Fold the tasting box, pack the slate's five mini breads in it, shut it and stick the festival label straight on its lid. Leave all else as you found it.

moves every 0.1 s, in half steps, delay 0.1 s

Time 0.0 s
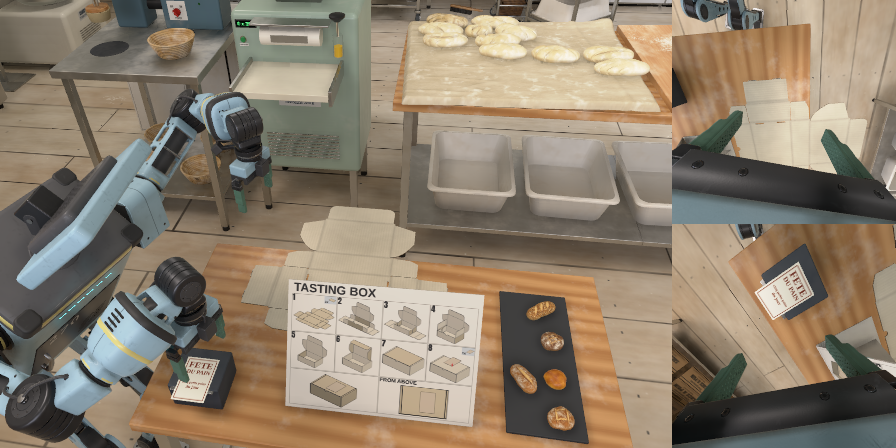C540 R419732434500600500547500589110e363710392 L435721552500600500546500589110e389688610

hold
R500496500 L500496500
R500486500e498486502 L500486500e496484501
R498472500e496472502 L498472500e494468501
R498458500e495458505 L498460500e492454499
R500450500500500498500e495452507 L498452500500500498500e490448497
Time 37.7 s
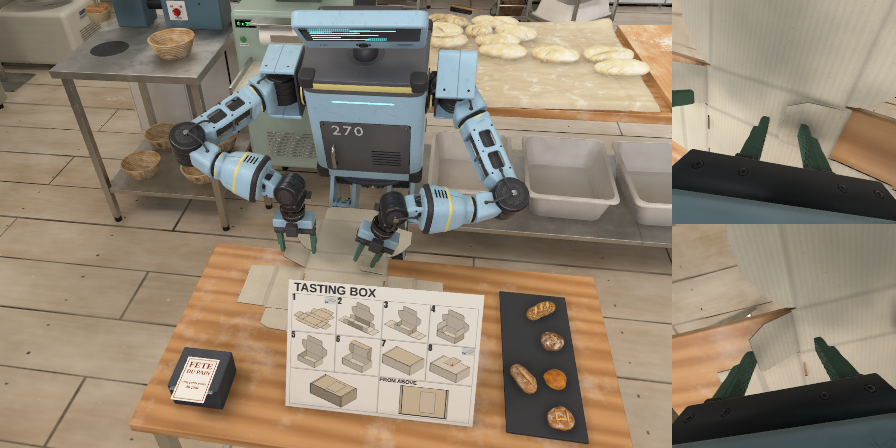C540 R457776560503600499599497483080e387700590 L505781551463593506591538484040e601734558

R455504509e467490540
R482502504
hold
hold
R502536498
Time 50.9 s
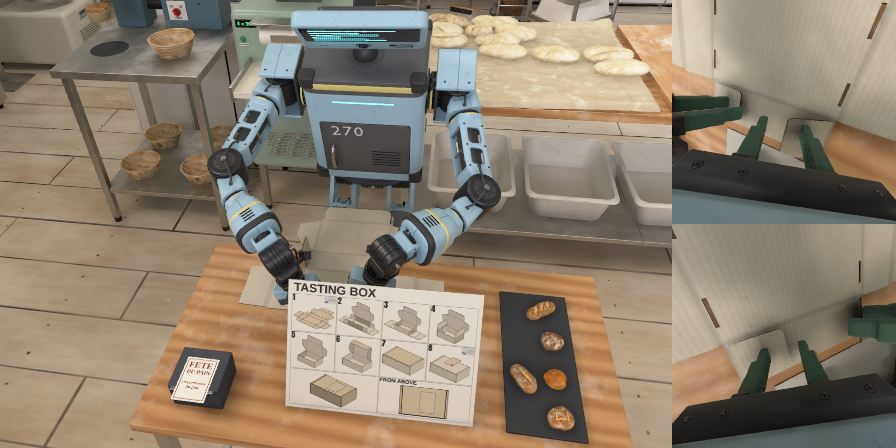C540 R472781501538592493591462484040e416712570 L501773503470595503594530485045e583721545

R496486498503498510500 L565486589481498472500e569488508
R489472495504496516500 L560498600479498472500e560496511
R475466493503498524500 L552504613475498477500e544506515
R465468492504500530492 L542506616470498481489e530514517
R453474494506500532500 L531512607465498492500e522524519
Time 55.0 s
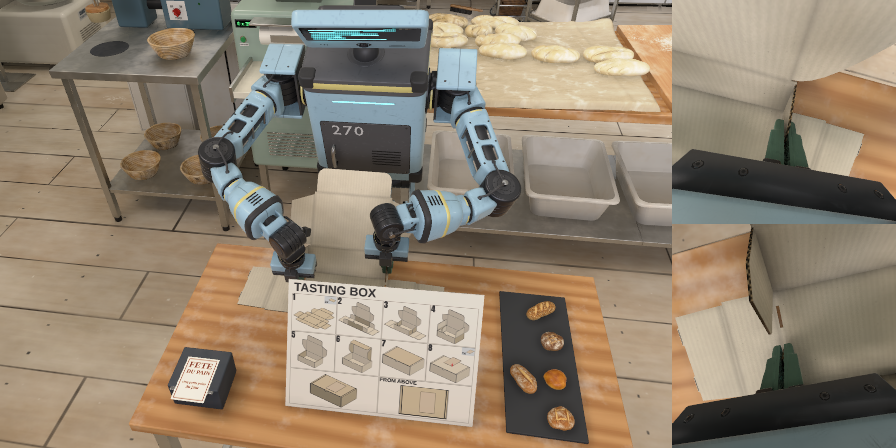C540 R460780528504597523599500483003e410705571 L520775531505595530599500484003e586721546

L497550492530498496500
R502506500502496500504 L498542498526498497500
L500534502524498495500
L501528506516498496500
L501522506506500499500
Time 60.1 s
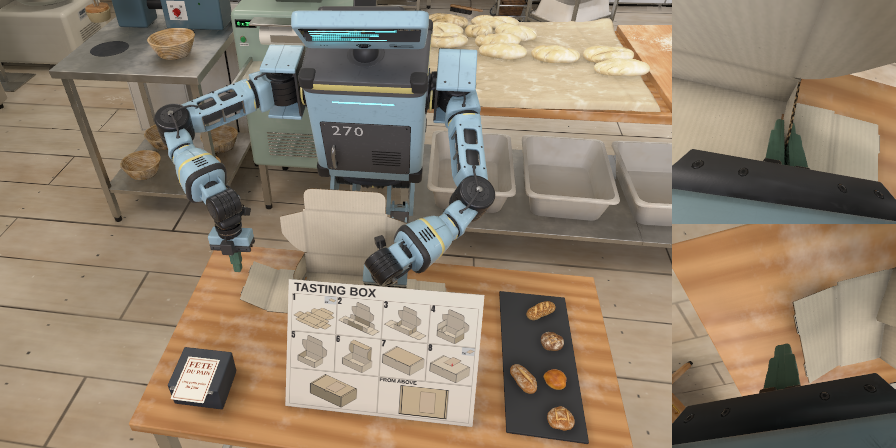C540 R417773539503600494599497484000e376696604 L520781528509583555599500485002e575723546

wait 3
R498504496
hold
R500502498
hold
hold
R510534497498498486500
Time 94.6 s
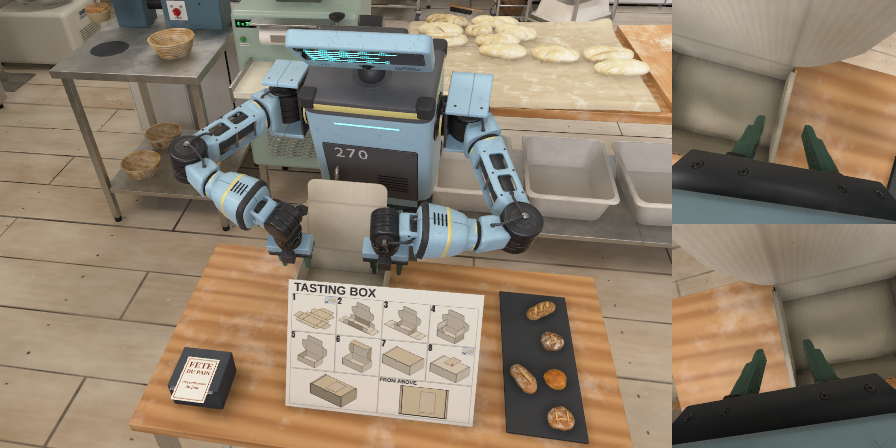C540 R460761530506594533598500483052e396693557 L519760520506595531598500483052e593715507

R450494523484500503500 L552498474496494499500
R430488534478500503495 L576496465494490499500
R418486538472500504500 L591496458491486498500
R414488539471500506500 L602498453489484496500
R418490536475500506505 L608500450489484496500
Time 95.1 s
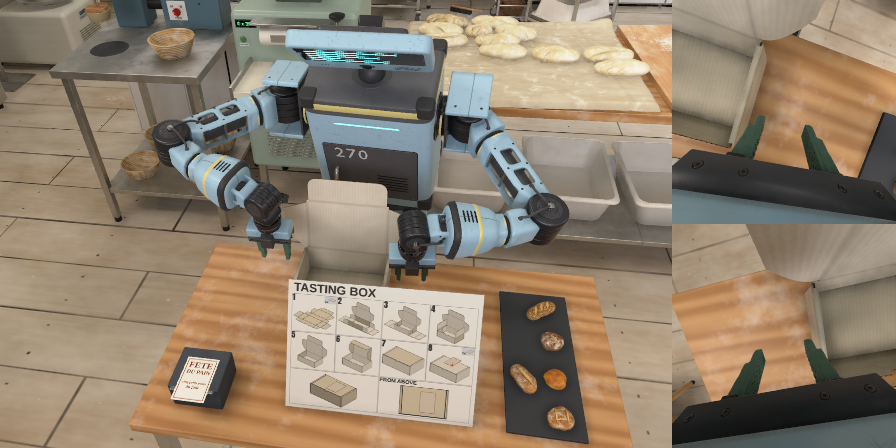C540 R441758538502599512598500483050e380689578 L540760510504597525600498493052e613711512

R433490529480500504500 L610500451491482496500
R449490521484500503500 L610500451489482498504e585466551
R474494512 L608500450489482498500e577466553
R491500504498500500500 L606498444489484498504e564468551
L608500440491484498500
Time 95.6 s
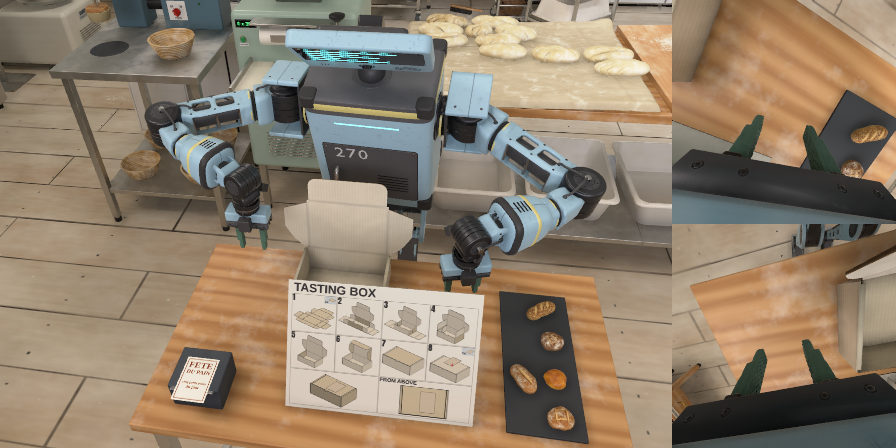C540 R430756543500600500599500483050e374688595 L569760497502599516599496510060e635703526

L607500436491484498500
L600500435489484498500
L589502429489484498500
L558510409488482501500
L526518392488480501500
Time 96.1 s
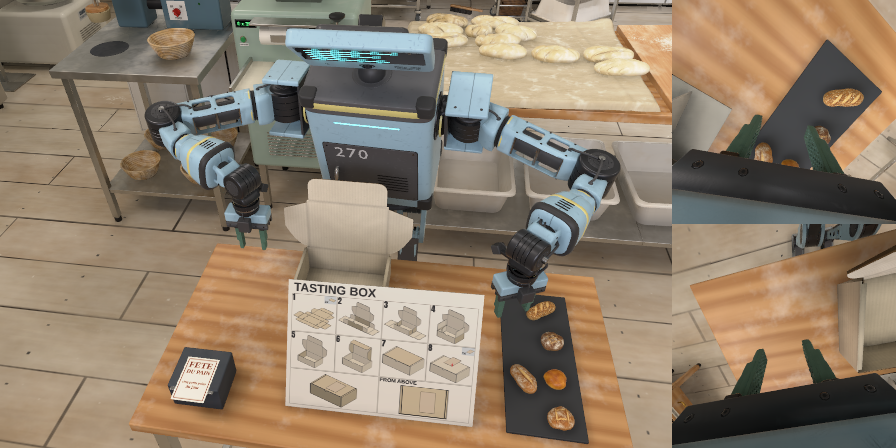C540 R430756543500600500598500483050e374688595 L593760477501600508597497526060e641699533

L503524391490482500500e452518449
R500500500 L493526401492486500500e448516450
L491524422492490500500
L492522444494492499500
L493512469
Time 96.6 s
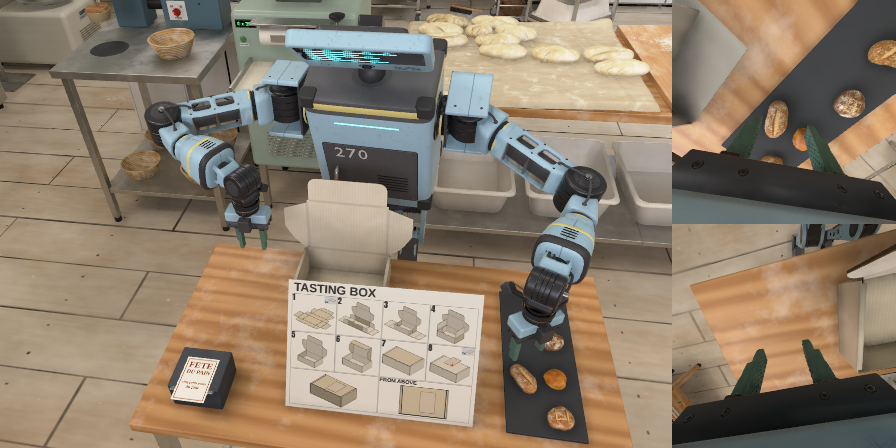C540 R430756543500600500598500483050e374688595 L594767454500600501593500538060e629704521

L495504489
hold
hold
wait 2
R500500498
R500498498 L500498500
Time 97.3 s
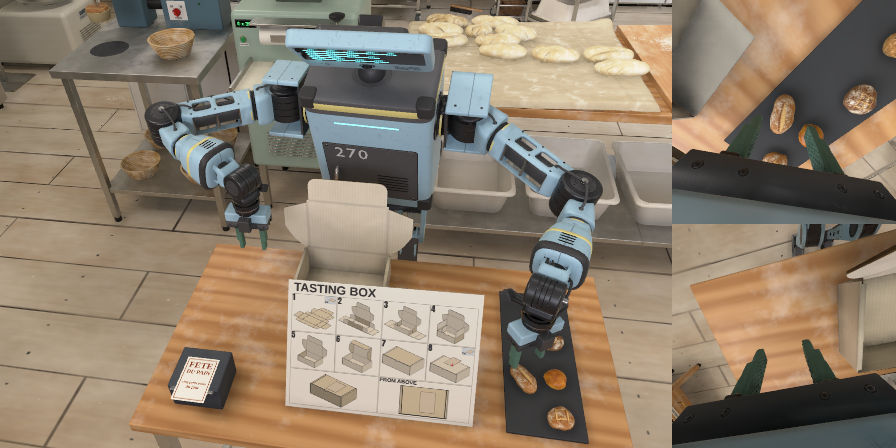C540 R430756543500600500598500483050e374688595 L593767452500600500592500538060e628704521

hold
hold
hold
L499536494
L500570490500502500500
L500580492
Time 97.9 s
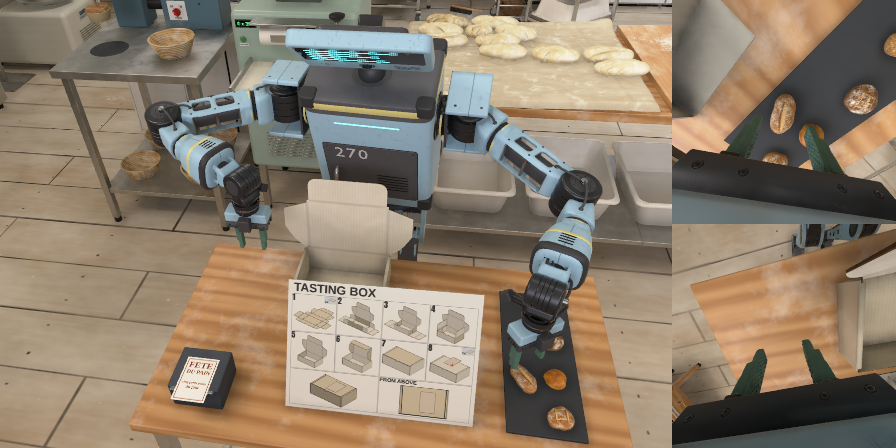C540 R430756543500600500598500483050e374688594 L593772452500600500592500538060e626707520

L501564496498502500469
L500538500
hold
hold
hold
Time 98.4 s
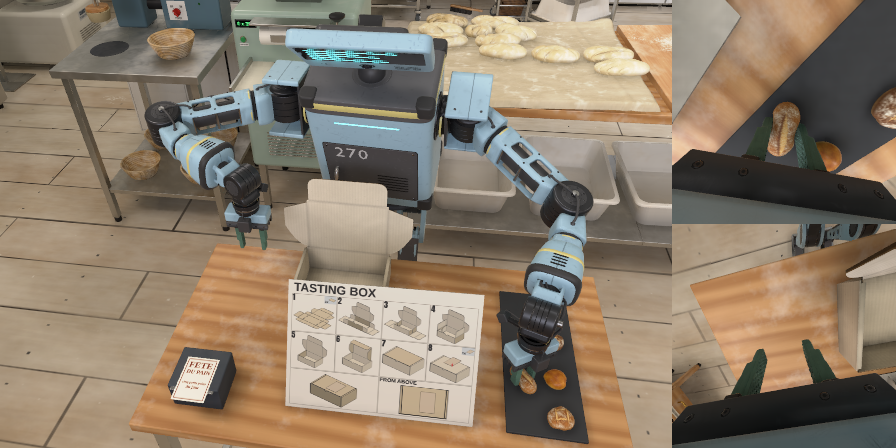C540 R430756543500600500598500483050e374688594 L593783451500600500593500537030e624711520

hold
L500496500
L498474502
L497450507500504500500
L500434527500514500500e534466515
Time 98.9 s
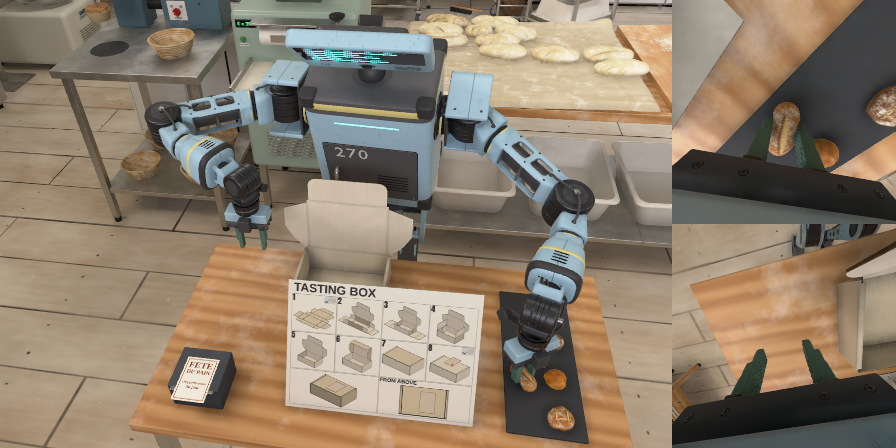C540 R430756543500600500598500483050e374688594 L593778451500600500593500536030e626709520

L504430554502526500500e552460532
L508432582500536500500
L506440603500542500500
L496458613502548500500
L477474611502552502500
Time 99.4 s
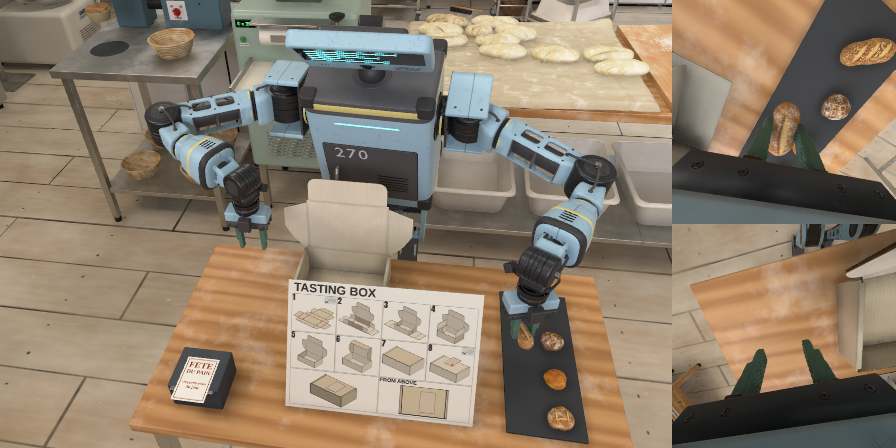C540 R430756543500600500598500483050e374688595 L593762474501600499600499503030e642699534

L443488596502550502500
L414498582502546500500
L392502567502544500500e469518462
Re500492498 L385500554502546500500e451524445
L380500543502548500500e437530436
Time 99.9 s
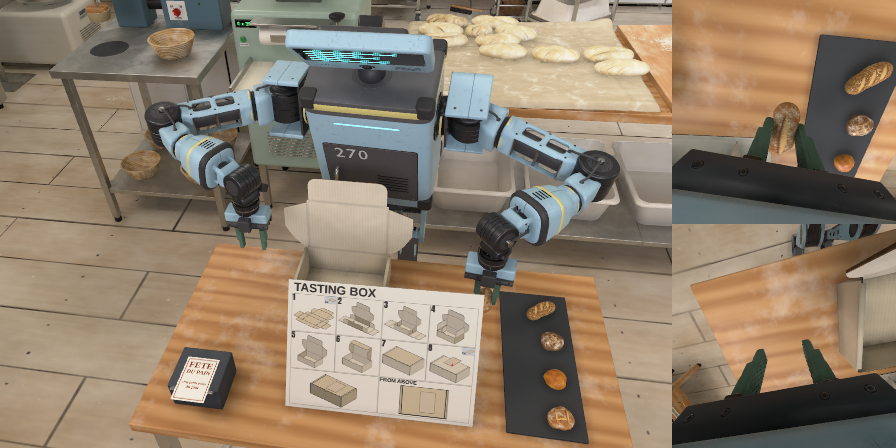C540 R430756543500600500598500483050e374688594 L570760494501600499592499460030e639701530

L379500537502548502500e424532433
L378500533500548502500e414530433
L378500533500548500500e402528435
L379500535500548500500e393524440
L379500535500546502500
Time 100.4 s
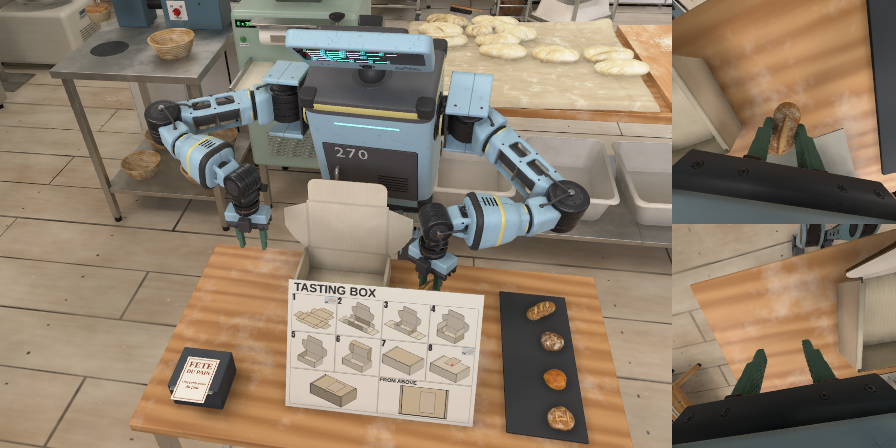C540 R430756543500600500598500483050e374687594 L538760504500600500565500424030e614709512

L381500534500546502500
L382498532500548500500
L381500534500548500500
L377500535500548500500
L374498534500548502500e371492491
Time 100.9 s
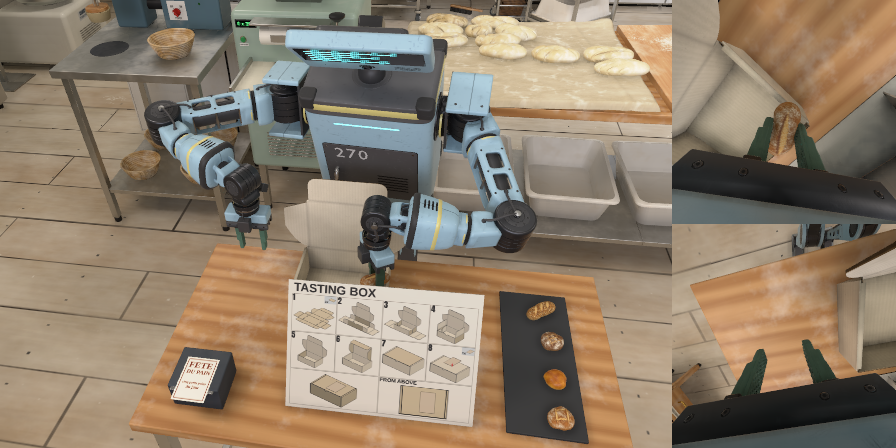C540 R430756543500600500598500483050e374687594 L505760513501600500525500403030e581712504

L376502533500548502500
L388516531500546502500
L402530528500542500500
L425536521498532500500
L446534516498522502500
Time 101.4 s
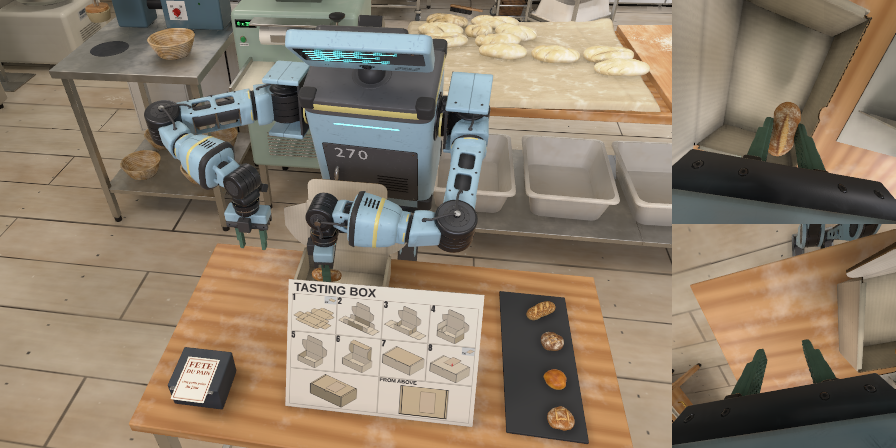C540 R430756543500600500598500483050e374687594 L477765521501600500485500401030e552712507

L473522508
hold
hold
hold
L498536500
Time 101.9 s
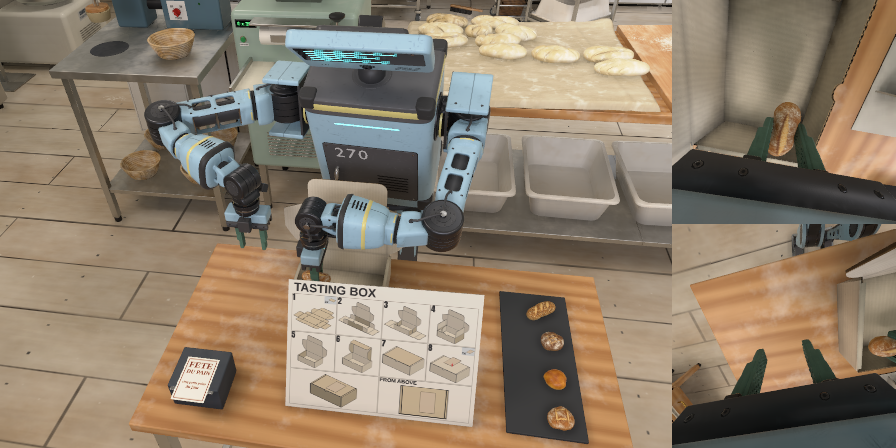C540 R430756543500600500598500483050e374687594 L473768522500600500481500402030e549713509

L498570500500502500500
L500580502
L502566500500500500518
L502540500e499512506
hold
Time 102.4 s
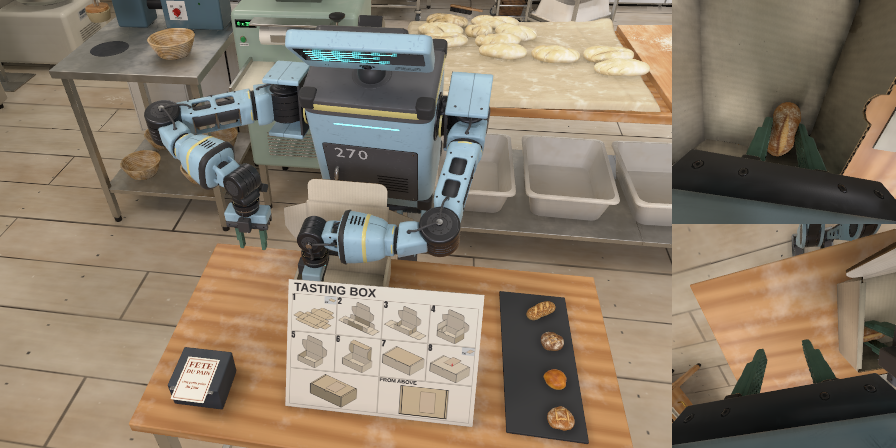C540 R430756543500600500598500483050e374687594 L473785522501600500480500402046e549721512

hold
L500494500
L500470500
L500442500
L500414500
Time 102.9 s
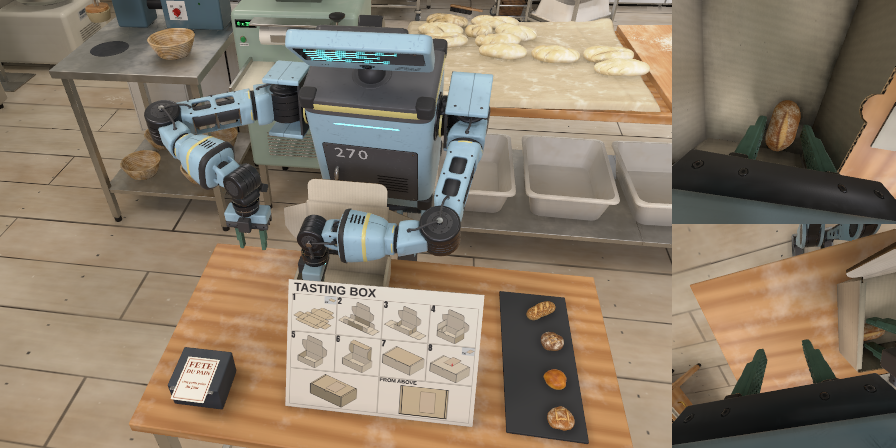C540 R430756543500600500598500483050e374687594 L473778522500600500481500402048e549718510

L509400496500496500500
L550418487500490500500
L594450479500486500500e589476468
L618478470500484500500
L626492466502482500504
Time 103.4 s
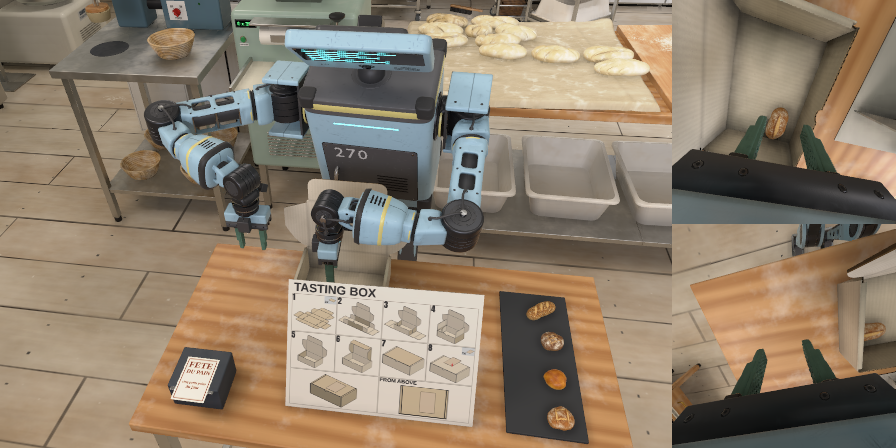C540 R430756543500600500598500483050e374687594 L490760518499600499490499401048e566710504

L629500470502482498500
L628502476502482498500
L629502480502480500500
L631500482500480500500e633484528
L632500483500480498500e631478539
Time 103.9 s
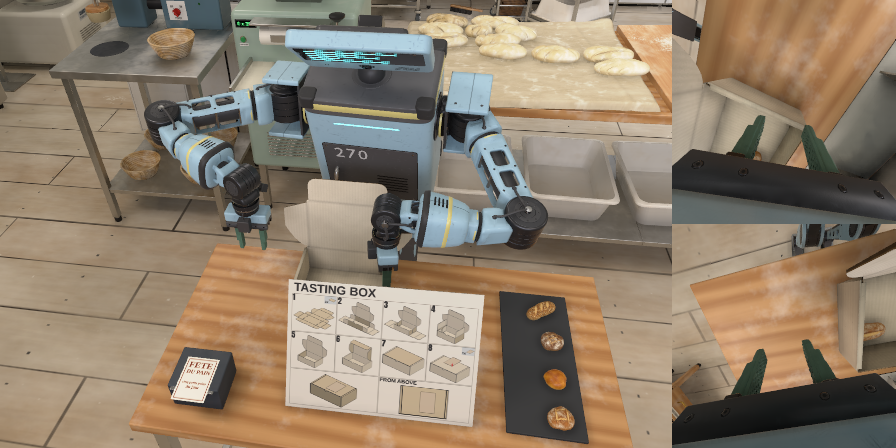C540 R430756543500600500598500483050e374688594 L524760511499600500508500400052e602709507

L630498484502482498505e626476552
L626498487502482500500e620474564
L625496489500482500500e614468573
L627498491500480498500
L629500492500480498506
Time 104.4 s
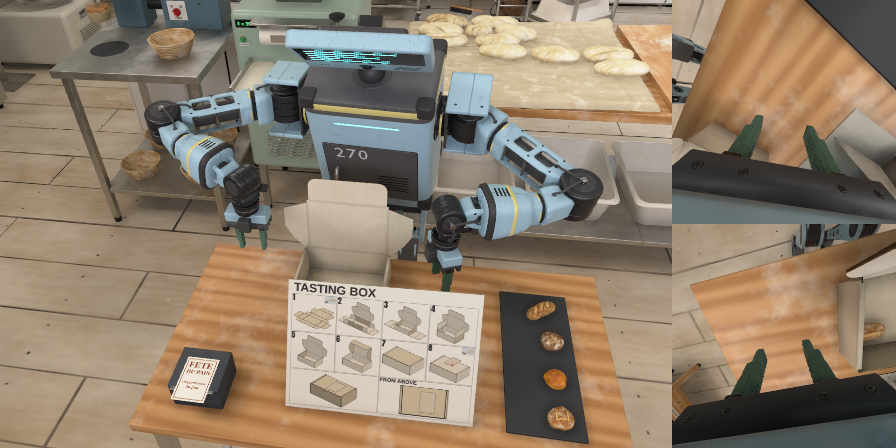C540 R430756543500600500598500483050e374687594 L559759508500600500525500403057e634701525

L631504492502482500500
L631506490500482500500
L628510488500480500500
L624516487500480498500
L618522486500482498500
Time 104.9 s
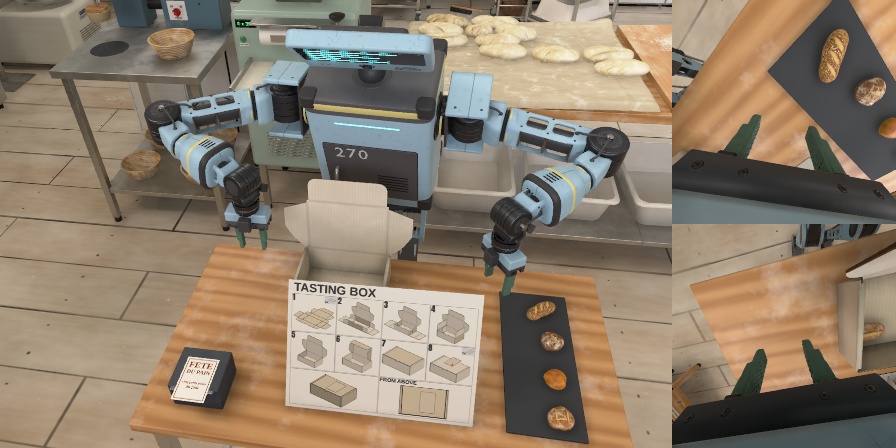C540 R430756543500600500598500483050e374687594 L594762505500600500542500409063e653690552

L606526489500484500500
L585526494500488500500
L560522495500490500500
L532514497
hold
